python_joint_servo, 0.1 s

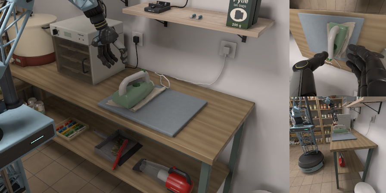R joints -54 29 51 104 -50 58 -56, 110 680 1098, 29 21 -93, -95 -2 -30, 57, tips 0 -42 176, 30 39 178, 0 39 178, -30 40 178. Torso joints 488. Camera 965 -274 1631, -51 70 -50, 81 59 0
arm.servo_j([-0.946, 0.497, 0.883, 1.807, -0.866, 1.011, -0.971])
arm.gripper.move(0.057)
arm.move_thumb(0.000, -0.042, 0.176)
arm.move_index(0.030, 0.039, 0.178)
arm.move_middle(0.000, 0.039, 0.178)
arm.move_ring(-0.030, 0.040, 0.178)
torso.move(0.488)

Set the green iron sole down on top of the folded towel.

arm.servo_j([-0.950, 0.470, 0.899, 1.827, -0.840, 1.022, -0.961])
arm.gripper.move(0.059)
arm.move_thumb(0.000, -0.042, 0.175)
